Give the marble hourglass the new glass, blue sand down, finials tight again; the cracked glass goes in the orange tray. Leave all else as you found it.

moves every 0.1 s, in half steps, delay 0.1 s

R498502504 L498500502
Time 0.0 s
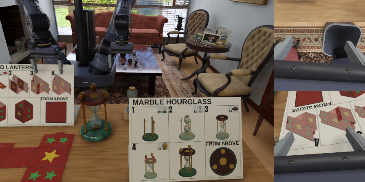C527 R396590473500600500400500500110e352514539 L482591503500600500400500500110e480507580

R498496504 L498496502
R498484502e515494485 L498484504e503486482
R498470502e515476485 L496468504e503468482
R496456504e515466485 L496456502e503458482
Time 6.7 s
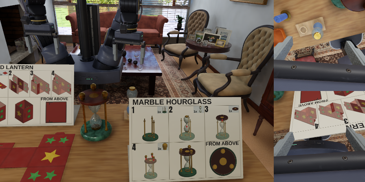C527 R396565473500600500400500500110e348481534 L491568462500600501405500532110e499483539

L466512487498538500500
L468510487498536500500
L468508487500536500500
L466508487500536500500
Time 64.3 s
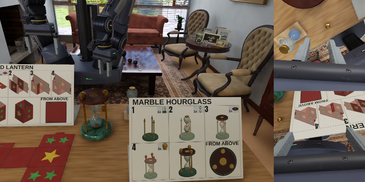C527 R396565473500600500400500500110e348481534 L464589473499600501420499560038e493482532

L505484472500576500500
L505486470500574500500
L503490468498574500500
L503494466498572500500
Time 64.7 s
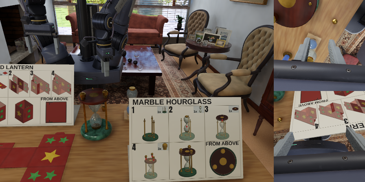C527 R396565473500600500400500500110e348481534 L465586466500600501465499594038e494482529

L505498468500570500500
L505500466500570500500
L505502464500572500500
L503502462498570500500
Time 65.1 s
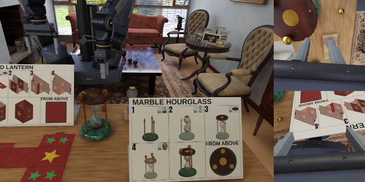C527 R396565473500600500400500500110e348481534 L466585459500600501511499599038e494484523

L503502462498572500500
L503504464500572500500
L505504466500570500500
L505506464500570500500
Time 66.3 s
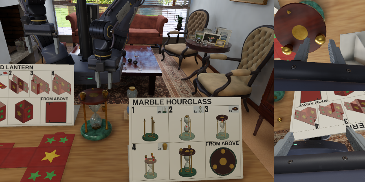C527 R396565473500600500400500500110e348481534 L468590439500600500598500478038e499493506

hold
hold
hold
hold
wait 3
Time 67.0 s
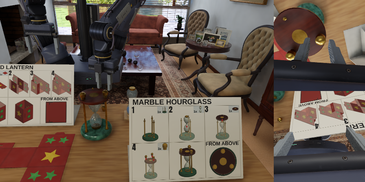C527 R396565473500600500400500500110e348481534 L468591439500600500594500467038e500494505

L498512502500498500500
L500524502500496500500
L500528502500496500500
L502528500498496500500
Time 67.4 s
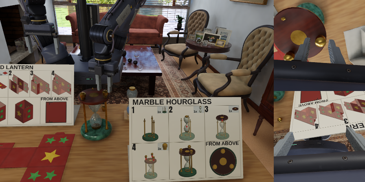C527 R396565473500600500400500500110e348481534 L468593439500600500595500468038e500495503

L502528502498496500500
L502526502500496500500
L502516502
L500506502
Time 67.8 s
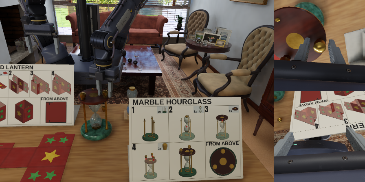C527 R396565473500600500400500500110e348481534 L469599439500600500596500471038e500496501

hold
L500500504498500500462
hold
hold
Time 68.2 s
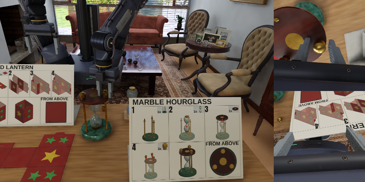C527 R396565473500600500400500500110e348481534 L469600439500600500596499471038e500497501

hold
hold
hold
hold
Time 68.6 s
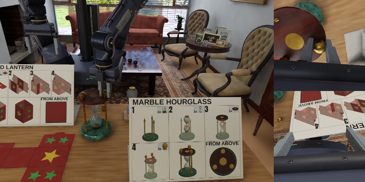C527 R396565473500600500400500500110e348481534 L469600439500600499596499471024e500497501

hold
L498500502500486500500
L498500502500468500500
L498500502500450500500
L500500502500438500500
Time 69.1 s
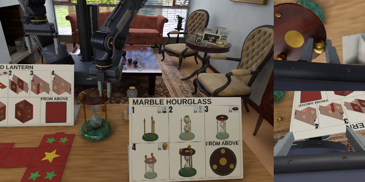C527 R396565473500600500400500500110e348481534 L469600439500600500599499487024e499496501

L500500502500432500500
L498500502500432500500
L500500502500432500500
L500500502500430500500
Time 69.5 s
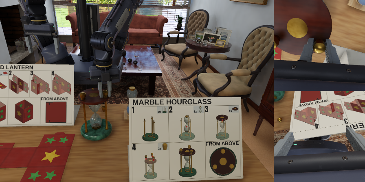C527 R396565473500600500400500500110e348481534 L469599439501600500593499536024e496495501

L500500502500430500500
L500500504500430500500
L500500504500430500500
L500500504500432500500
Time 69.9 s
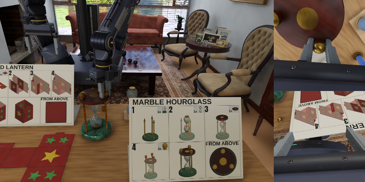C527 R396565473500600500400500500110e348481534 L469599439501600500563499578024e493493501

L500500504500430500500
L500500504500432500500
L500500504500430500500e471508475
L502500504500432500500
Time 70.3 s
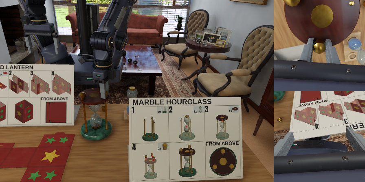C527 R396565473500600500400500500110e348481534 L469599438500600500522499597024e490492501

L502500504500430500500
L500500504500430500500
L500500504500432500500
L500500504500430500500
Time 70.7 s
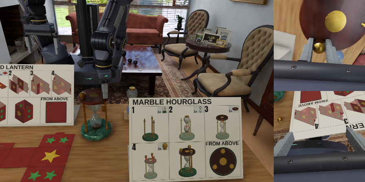C527 R396565473500600500400500500110e348481534 L469599438500600501465499594024e485491502

L502500506500430500500
L502500506500430500500
L502500506500432500500
L500500506500432500500
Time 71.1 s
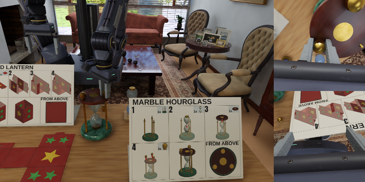C527 R396565473500600500400500500110e348481534 L469599438500600500423499564024e481490502

L500500506500432500500
L500500506500430500500
L500500506500430500500
L500500506500432500500
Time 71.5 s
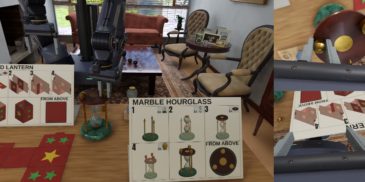C527 R396565473500600500400500500110e348481534 L469599438499600500402499518024e477489502

L500500506500432500500
L498500504500430500500
L498500504500432500500e461516473
L498500504500432500500
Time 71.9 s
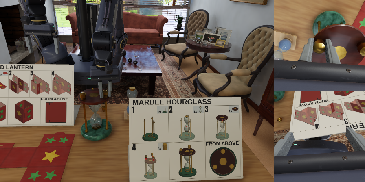C527 R396565473500600500400500500110e348480534 L469599439499600500406499466024e473489502

L498500504500432500500
L498500504500430500500
L498500504500432500500
L496500504500432500500
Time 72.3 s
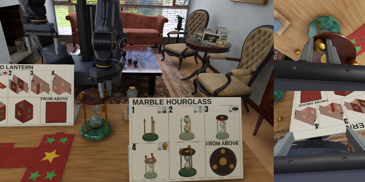C527 R396565473500600500400500500110e348481534 L469599439500600500434499425024e466489502

L496500504500430500500
L496500504500432500500
L496500504500434500500
L496502504500432500500
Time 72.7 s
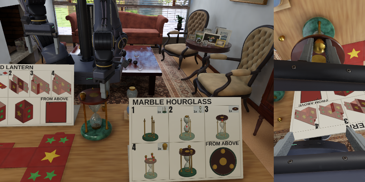C527 R396565473500600500400500500110e348481534 L469599439500600499481499402024e460489502

L496502504500432500500
L496502504500430500500
L496502504500432500500
L496502502500432500500
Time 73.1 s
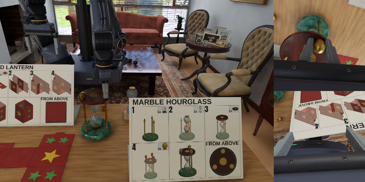C527 R396565473500600500400500500110e348481534 L469599439500600499531499405024e454490502

L496502502500430500500
L496502502500432500500
L496502502500432500500
L496502502500430500500
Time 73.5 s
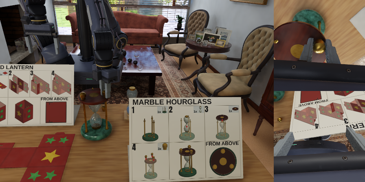C527 R396565473500600500400500500110e348481534 L469599439500600500574499433024e447492502

L498502502500432500500e459538469
L498502502500432500500
L498502502500432500500
L498502502500436500500
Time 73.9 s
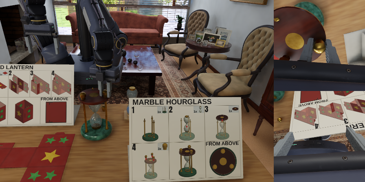C527 R396565473500600500400500500110e348481534 L469599439500600500598500478024e440496501

L498502500500460500500
L498502500500486500500
hold
hold
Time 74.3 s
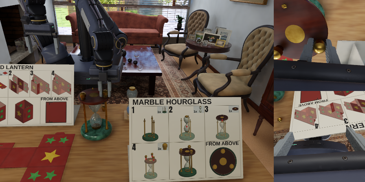C527 R396565473500600500400500500110e348481534 L469599439500600500600500503024e436498500

L498502502500502500514
L498502502500502500512
hold
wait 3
L502500504500504500500
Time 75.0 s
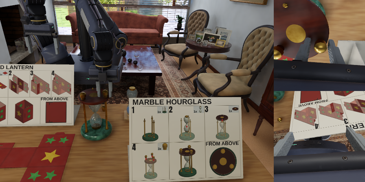C527 R396565473500600500400500500110e348481534 L468599439500600500600500503036e435498500

L502500504500516500500
L502500502498534500500
L502500502498564500500
L502500504500592500500
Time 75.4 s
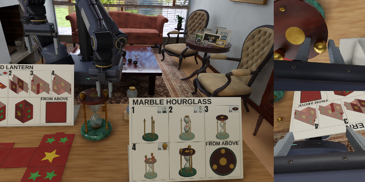C527 R396565473500600500400500500110e348481534 L468599439500600500600500494036e437497501

L500500504500606500500
L500500502500610500500
L500500504500610500500
L500500504500608500500
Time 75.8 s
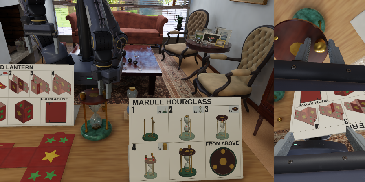C527 R396565473500600500400500500110e348481534 L469599439500600500567500425036e447493501

L502500504500606500500
L502500504500608500500
L502500504500608500500
L502500504500606500500
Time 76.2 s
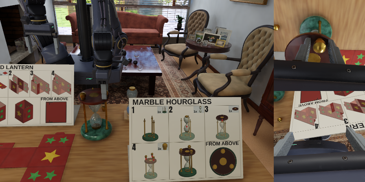C527 R396565473500600500400500500110e348481534 L469599439500600500502500400036e458490502

L500500502500608500500
L500500502500608500500
L500500504500610500500e529516473
L500500504500610500500
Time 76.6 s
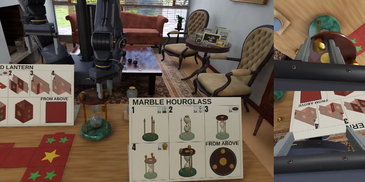C527 R396565473500600500400500500110e348481534 L469599439500600500423500436036e468489502

L498500504500608500500
L500502504500608500500
L500502504500608500500
L500500504500608500500
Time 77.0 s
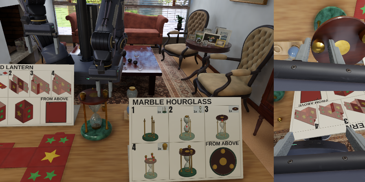C527 R396565473500600500400500500110e348481534 L469599439500600500401500512036e476489502

L500500504500608500500
L500500504500608500500
L500500504500608500500
L500500502500608500500
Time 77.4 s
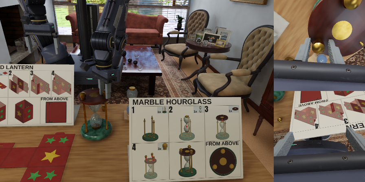C527 R396565473500600500400500500110e348481534 L469599439500600500440500580036e483490502

L500500502500608500500
L500500504500608500500
L502500504500608500500e517522473
L502502504500608500500
